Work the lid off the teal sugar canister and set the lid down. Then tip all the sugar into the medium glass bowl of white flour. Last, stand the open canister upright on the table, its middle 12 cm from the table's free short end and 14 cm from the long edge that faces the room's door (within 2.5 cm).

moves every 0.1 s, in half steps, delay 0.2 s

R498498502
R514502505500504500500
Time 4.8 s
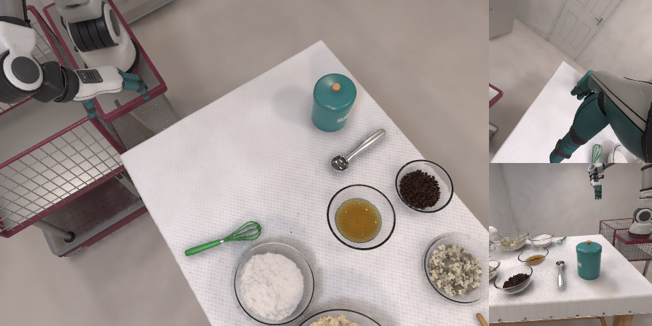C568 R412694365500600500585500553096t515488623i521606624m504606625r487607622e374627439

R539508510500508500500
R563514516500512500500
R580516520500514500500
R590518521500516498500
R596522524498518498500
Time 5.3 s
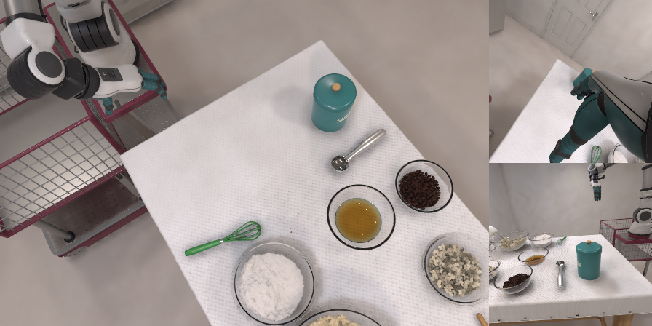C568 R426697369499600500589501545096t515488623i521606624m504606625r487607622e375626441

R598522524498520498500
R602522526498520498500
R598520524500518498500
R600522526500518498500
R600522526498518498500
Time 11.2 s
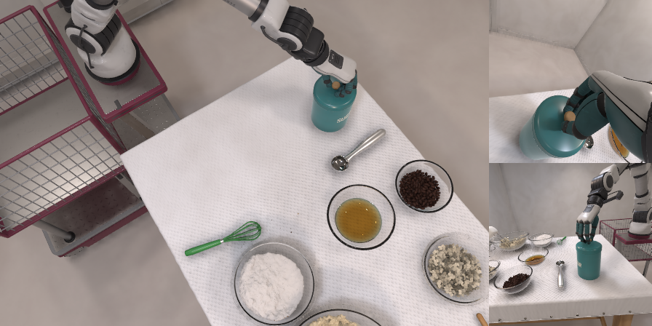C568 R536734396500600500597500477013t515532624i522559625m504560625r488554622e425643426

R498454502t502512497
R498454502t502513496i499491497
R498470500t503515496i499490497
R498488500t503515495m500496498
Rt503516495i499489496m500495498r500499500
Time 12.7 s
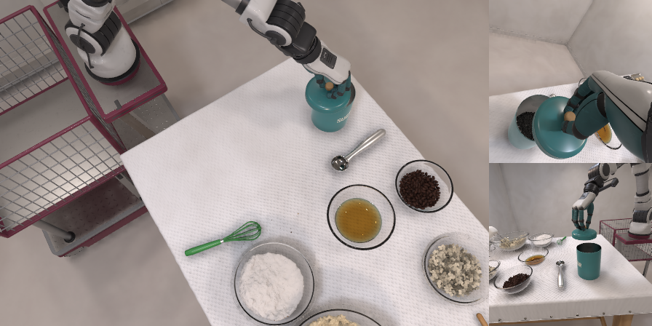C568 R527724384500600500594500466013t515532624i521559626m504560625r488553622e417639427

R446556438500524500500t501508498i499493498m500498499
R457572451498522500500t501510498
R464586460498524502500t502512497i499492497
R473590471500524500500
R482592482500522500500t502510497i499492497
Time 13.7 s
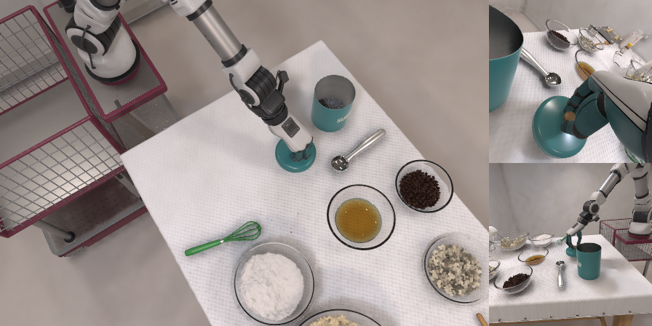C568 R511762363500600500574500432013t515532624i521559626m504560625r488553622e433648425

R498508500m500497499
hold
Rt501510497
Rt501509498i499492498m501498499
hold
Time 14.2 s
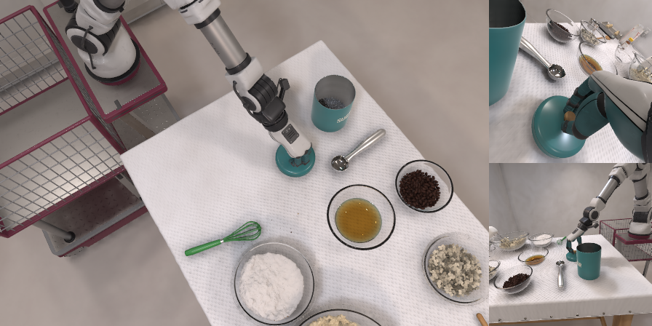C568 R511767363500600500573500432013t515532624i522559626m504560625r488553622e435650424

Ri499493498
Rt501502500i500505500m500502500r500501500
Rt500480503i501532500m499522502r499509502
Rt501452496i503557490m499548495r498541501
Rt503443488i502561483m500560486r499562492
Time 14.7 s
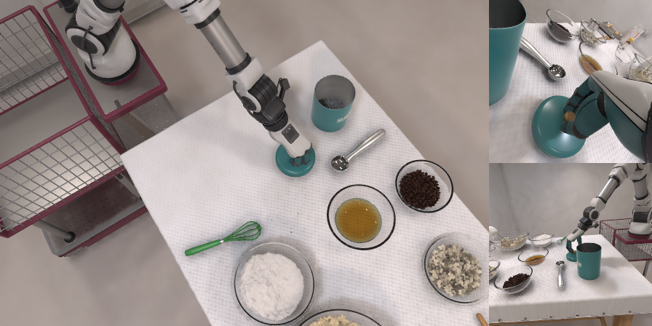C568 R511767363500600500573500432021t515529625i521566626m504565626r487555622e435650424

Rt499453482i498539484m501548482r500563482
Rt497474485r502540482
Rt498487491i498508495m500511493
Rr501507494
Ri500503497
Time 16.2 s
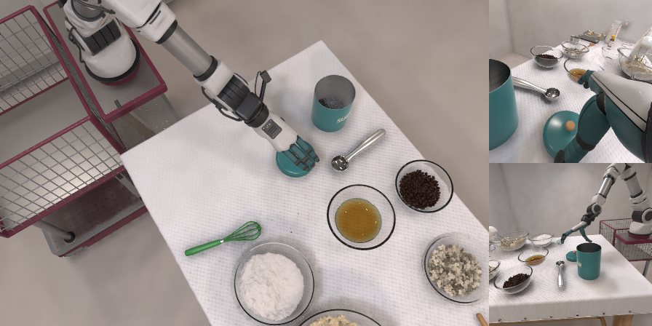C568 R510753368541589518559489420096t516464606i521630607m504631608r487631604e409643404

R491474529519512468500
R495478532517512468500e475508471
R497482534517510468500
R496486536517510468500
R496490536517512468500
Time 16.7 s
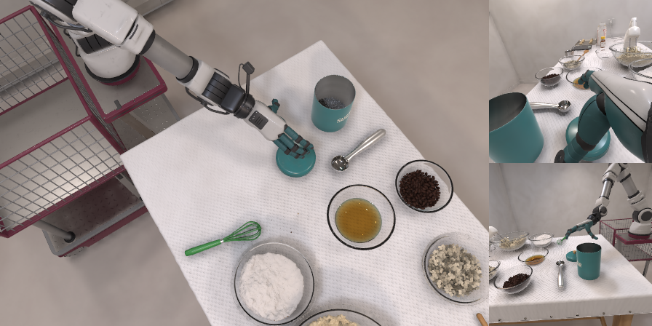C568 R510747376568569526546488412096t516464606i521630607m504631608r487631604e399644395

R500492538519512468500
R504496539519510470500
R508500539517510468500
R512506537517512468500
R517512534517512468500
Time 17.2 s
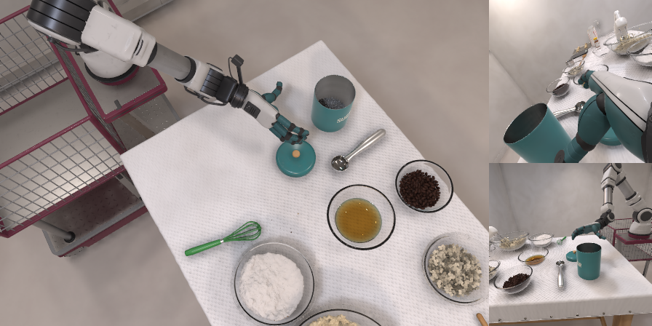C568 R512745386587541527533492406096t516464606i521630607m504631608r487631604e402652385

R519518528517512468500
R524524523517512468500
R520522516515510473500
R509512509508504485500
hold
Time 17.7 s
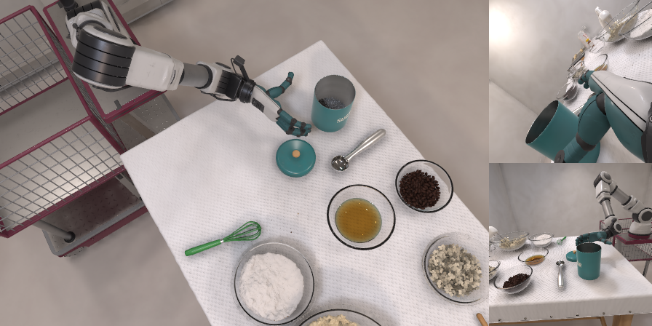C568 R518749393597511521521499402096t516464606i521630607m504631608r487631604e417672372

R498496502500500498500
hold
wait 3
R498496500
R500496500
hold
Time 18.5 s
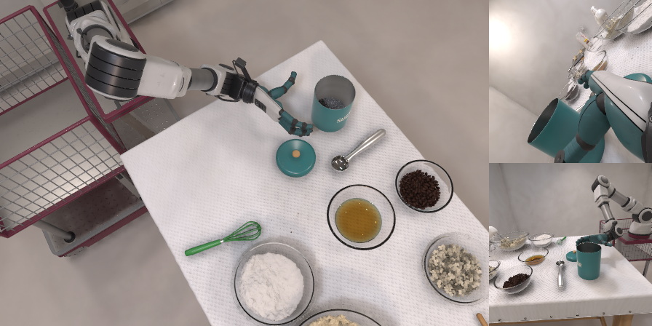C568 R518749393598509520520500402096t516464606i521630607m504631608r487631604e418674372

R498496502
hold
R500496502
R526508505e521524494
R557524510
R567526513
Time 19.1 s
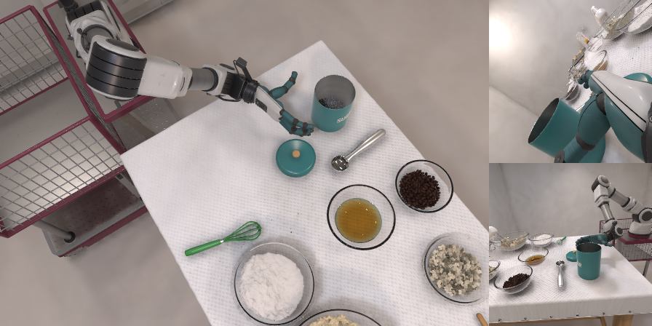C568 R521750394598509520520500402096t516464606i521630607m504631608r487631604e420676371

R561518512
R547508509
R531502507
R516498504
hold
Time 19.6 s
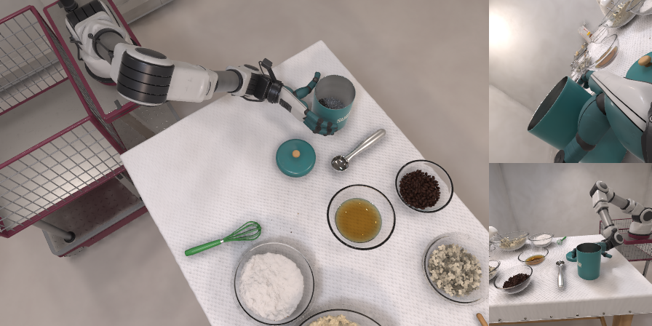C568 R537756396598509520520500402096t516464606i521630607m504631608r487631604e431684373

hold
Rt500503503i500496503m500496503r500496504
Rt500505505i500495505m500494505r500495505
hold
Rt500503503i500496504m500495504r500495504
Rt500502502i500494504m500495504r500494504
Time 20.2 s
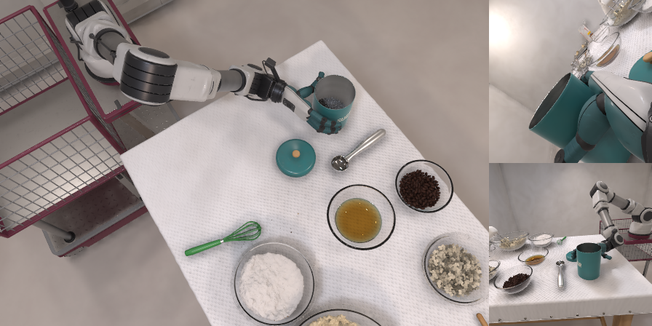C568 R538756397598509520520500402096t515467609i521626610m504626612r488627608e432684374

Rt500502502i500493505m500495504r500495504
Rt500503502i500494504m500495504r500495504
Rt500503502i500495504m500495504r500496503
Rt500503502i500495503m500495503r500495504
Rt500503502i500495503m500494503r500495503
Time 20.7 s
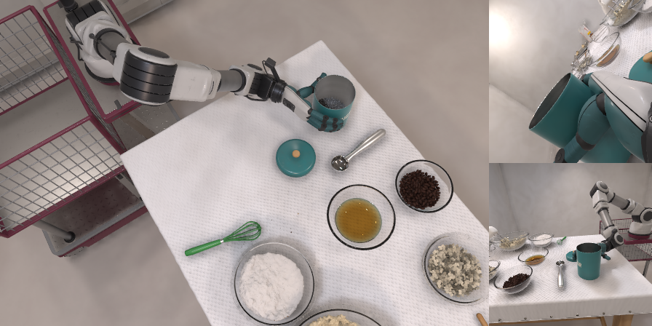C568 R538756397598509520520500402096t516471613i521618617m504619618r488620614e432684374

Rt499504502i500494503m500494503r500495503
Rt500505503i500499501m500495503r500494503
Rt500505503i500501499m500496503r500495503
Rt500504503m500496503r500496503
Rt500504502m500495502r500496502
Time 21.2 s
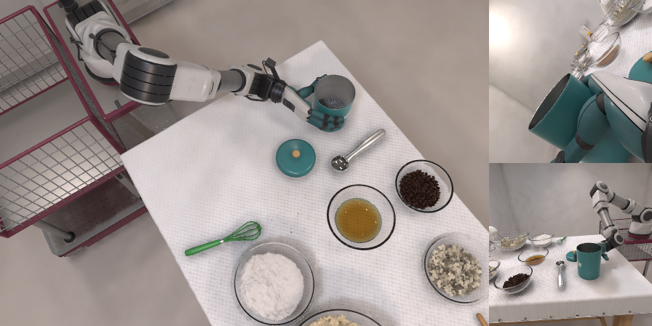C568 R537756396598509520520500402096t515477617i521613620m504611623r488612618e431684374

Rt500504502i500501499m500494501r500495502
Rt500506503i500502499m500499500r500499500
hold
Rt500504502i500502499
Rt500504501i500499500m500499500
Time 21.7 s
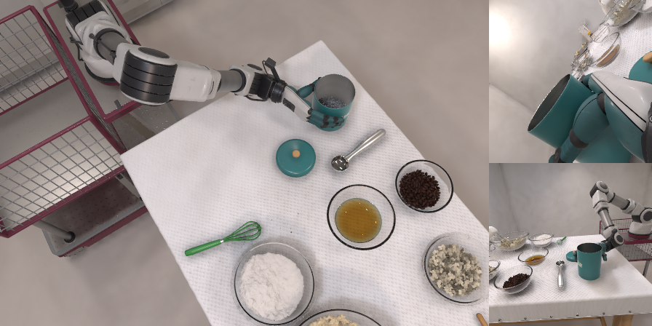C568 R538756397598509520520500402096t515484621i521615618m504607625r488608621e432684374

Rt500517503i500491503m500494501r500498501
Rt501533504i500483506m500489502r500496501
Rt501538502i500481505m500486501r500495502
Ri500486504m500484501r500492502
Ri500486504
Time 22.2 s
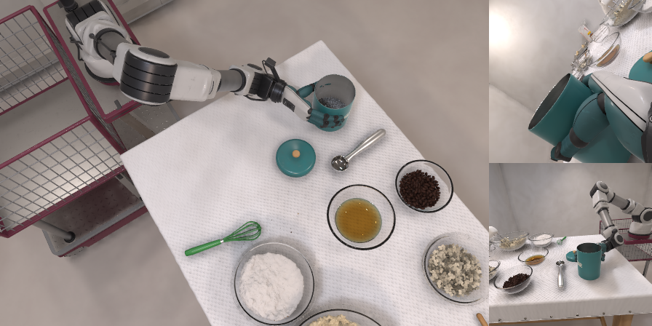C568 R537756397598509520520500402096t516494623i521608620m504607625r488608621e432684374

Rr500492502
hold
Rt499534501
R496484500500502500500
R496468498502504500500
R495450491506506497500
R490438483511508493500e470472497
R485434468517508492500
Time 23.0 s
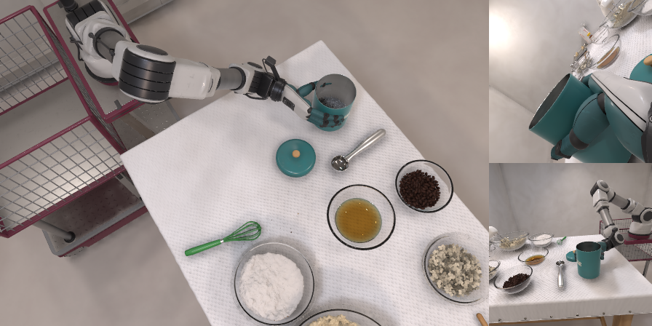C568 R537752396598508518518501402096t515494624i520609620m503607625r487608621e429680375

R481436452521510490500t499532501i500484504m501482502r502491502
R474438435523512488500
R472444421525514487500
R471454413527514487500
R471462413527514489500e438494474
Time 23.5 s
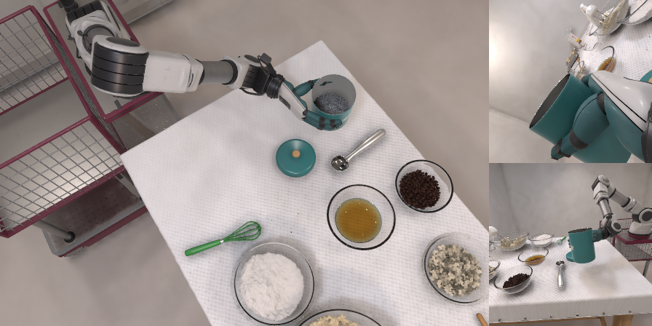C568 R532734380600495507508521403096t515494624i520610620m503608625r487609620e415672371

R469468410527512491500
R469476408527512491500
R468478404529514491500
R469482406529512493500
R467486406529512493500e448510479
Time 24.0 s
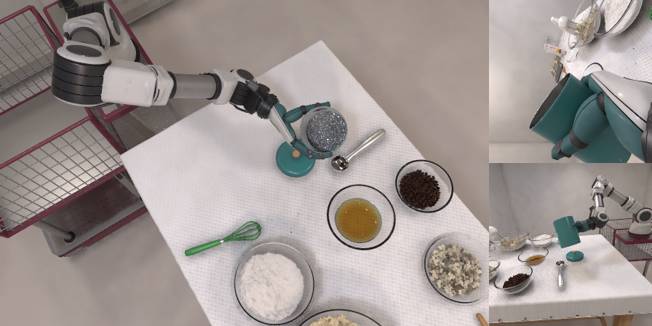C568 R526727356599487494500543410096t515494624i520610620m503608625r487609620e398671365

R468488404529512493500
R466490402529510493500
R466492404531510493500
R468494404531510495500
R468494404531510495500
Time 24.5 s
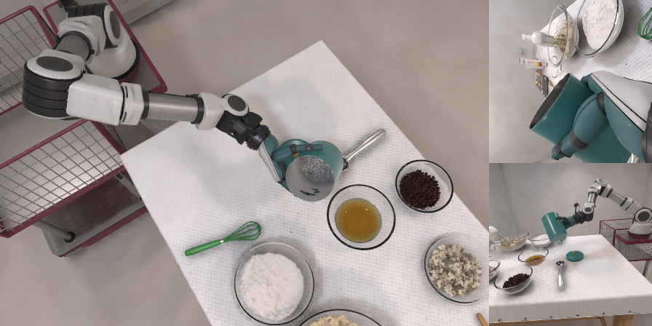C568 R517725328596484479495567426096t514494624i520610620m503608625r487609620e385673361

R466498402531508495500
R467502406531508495500t499531501m502481501r500490503
R476500437522506498500
R488496479
R496494500
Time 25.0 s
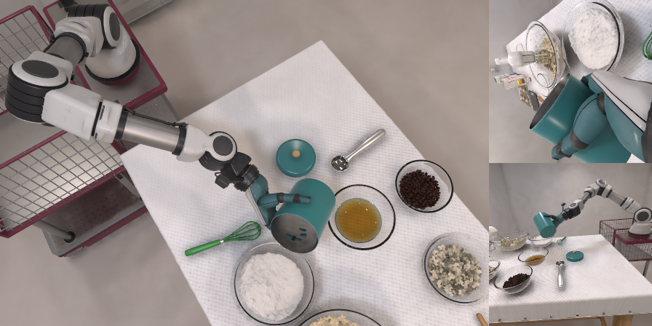C568 R509726301594488467493586450096t514494624i521610620m504608625r487609620e380672361

hold
hold
Rt500530501r501489503
hold
hold
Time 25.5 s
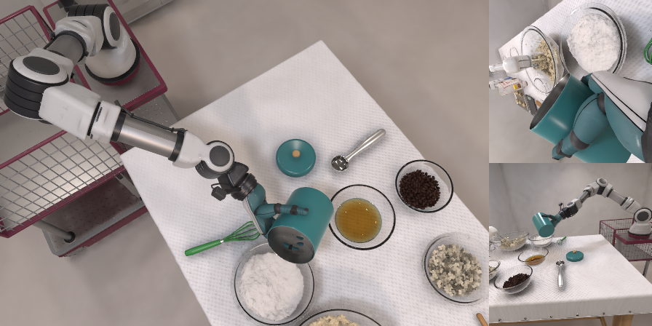C568 R509726301594489466492586450096t514494624i521610620m504608625r487609620e380671361

hold
hold
R498494502502500498500
hold
Rt501530501m501481502r500488503
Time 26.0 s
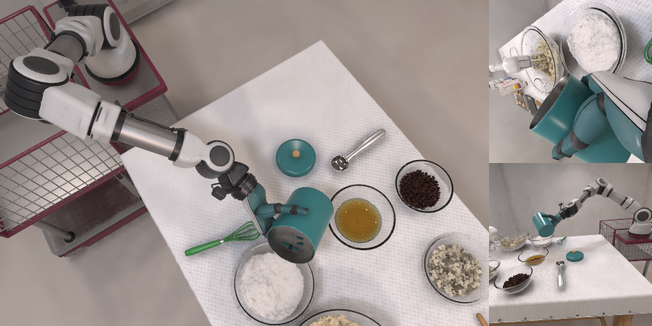C568 R509726301594489466492586450096t514494624i521610620m504608625r488609620e380671361

R496496500
hold
R494496497506500497500
R491498493517500490500
R489500489526500485500
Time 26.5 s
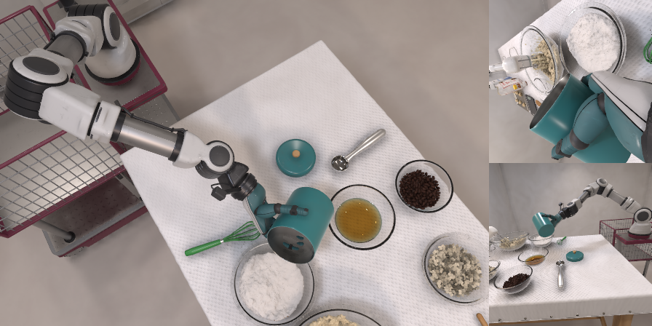C568 R509726301593489466493587451096t515494624i521610620m504608625r487609621e380671361

R487502487528500485500
R485502484528502485500
R485502484528502485500
R485502486528500485500
R485502484528500485500
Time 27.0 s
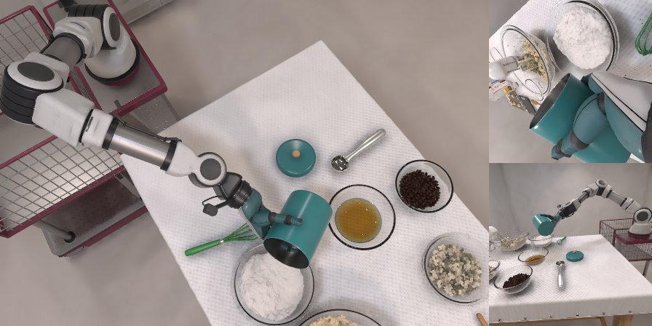C568 R506727297591485462506597475096t515494624i521610620m504608625r487609621e376674359

R486502482530502483500
R487502485528502485500
R486502482528500485500
R485504484528500485500t501539501i500477506m500479500r500494502
R486502482528500485500t501542502i500477507
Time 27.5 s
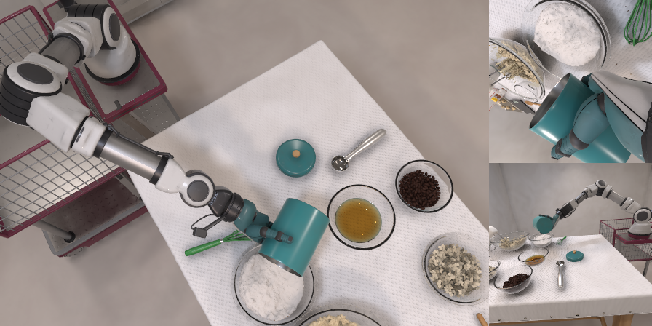C568 R503729292588483457520598501096t515494624i521610620m504608625r487609621e377672360

R487500485524500486500
R489498487521500488500
R489500487521500488500
R489500487519500488500
R487502487521500490500
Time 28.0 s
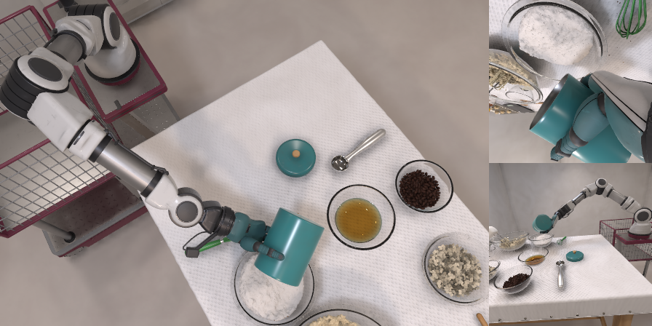C568 R501730287586482453531593521096t515493624i521611621m503608625r487609621e380671361

R489498487521500490500
R489498487521500488500
R489500485519500488500
R489498487519500488500
R489496487522500486500
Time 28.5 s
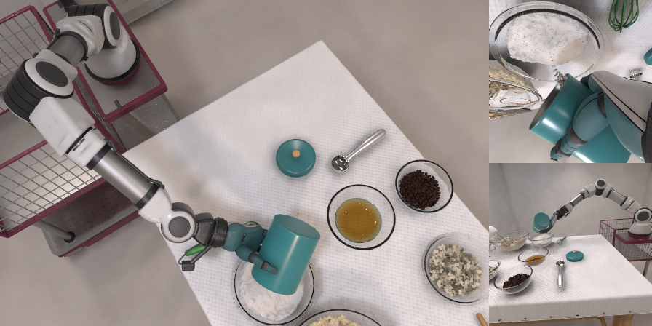C568 R498732283584483449540582540096t516493624i521611621m503608625r487609621e381674359

R487500485525500487500
R488502483528500485500
R488502481528500483500
R486502480528500483500
R488502483528500485500
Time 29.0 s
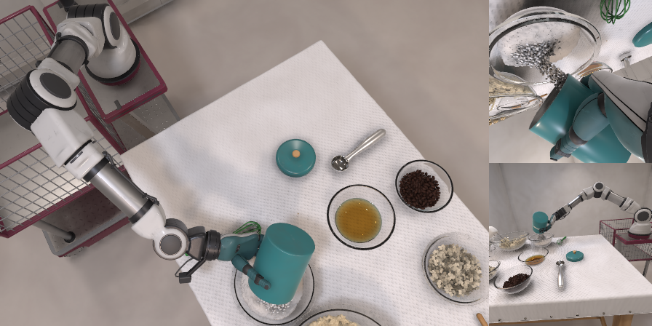C568 R496733278582485445551564558096t516493624i521611621m503607625r487609621e381680355

R489504485523500488500
hold
R496498500502500498500
hold
hold
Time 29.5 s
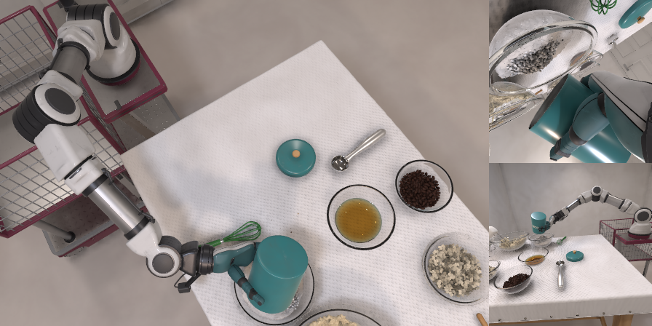C568 R494735275581487443555550567096t516493624i521611621m503607625r487609621e380685353

hold
hold
hold
hold
hold
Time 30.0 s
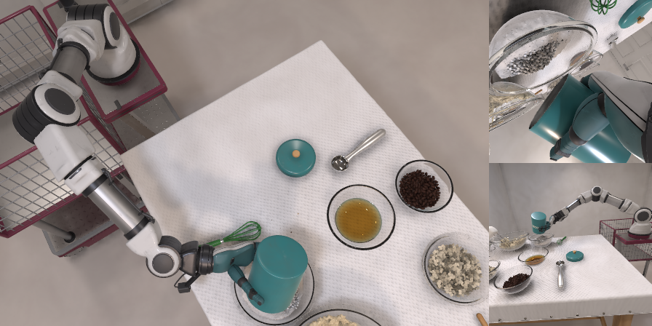C568 R494735275581487443555550567096t516493624i521611621m503607625r487609621e380685353

hold
hold
hold
hold
R501488526484498496500
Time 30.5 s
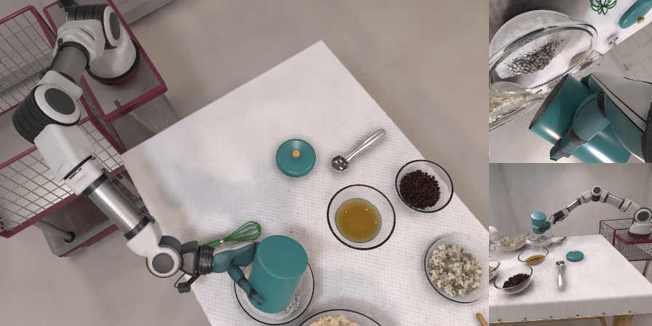C568 R494735275581487443555550567096t516493624i521611621m503607625r487609621e380685353

R507480553470496495500
R508476563464494496500
R510480563464494496500
R512482564464494494500
R510484563464494494500
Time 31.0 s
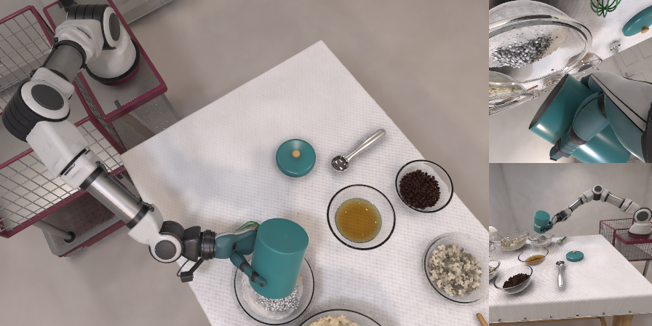C568 R496731286582473450555562556096t516493624i521611621m503607625r487609621e373682354

R509486565464494496500e469516493
R509486565464494496500
R510486563464494494500
R510488563464494494500
R511490565464494496500
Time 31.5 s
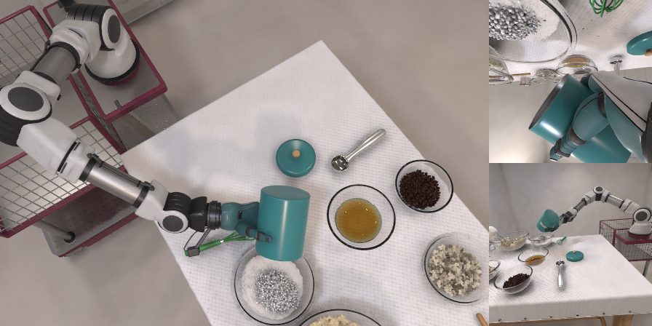C568 R500727306583453468556576533096t516493624i521611621m503607625r487609621e364686353

R509488565464494496500
R509488565464494494500
R510490563464494494500
R510492563464494494500
R511490565462494494500
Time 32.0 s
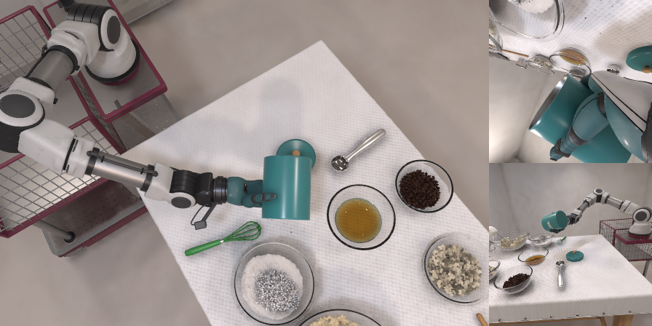C568 R503725322582443488558581511096t516493624i521611621m503607625r487609621e362688351

R511490565462494496500
R510492563464494496500
R510494563466494495500
R511492567464494494500
R510492563464496496500
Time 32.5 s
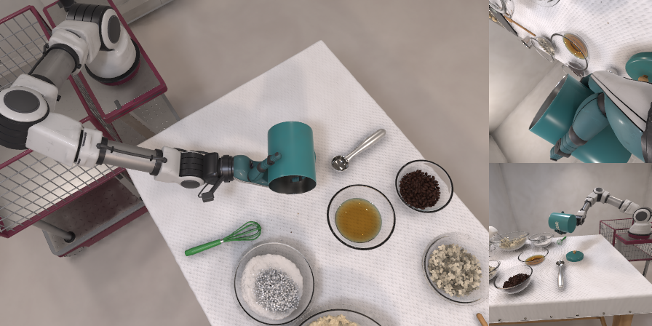C568 R506724340579440513561578486096t516493624i521611621m503607625r487609621e367685353

R512496564464496496500
R512496562464494494500e530490505
R510498561464494494500
R510498563464494496500
R511498565466494497500
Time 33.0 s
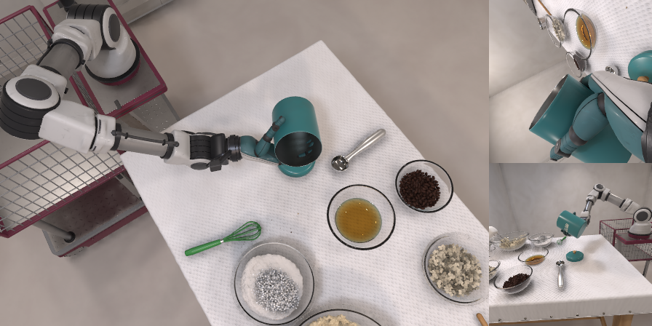C568 R509724359575445537566566464096t516493624i521611621m503607625r487609621e375679356

R511500565466496495500e535486512
R511500565464496494500
R512502564464494496500
R512502564464494496500
R510504563464494494500t502543501i499476506r501493502e537488514
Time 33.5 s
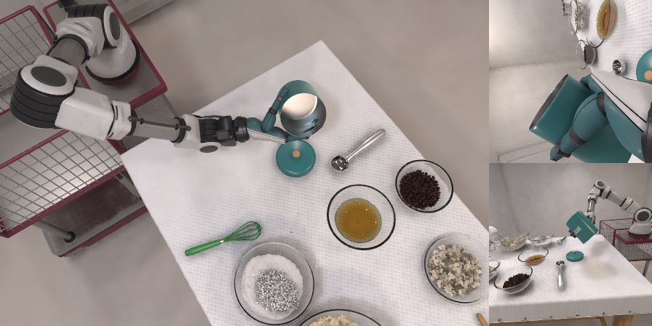C568 R513726379571460559571546446096t516493624i521611621m503607625r487609621e385673360

R509508565464494494500
R512510564466496497500
R511510565464494496500
R510512561464494496500e540490518
R510518561464494496500
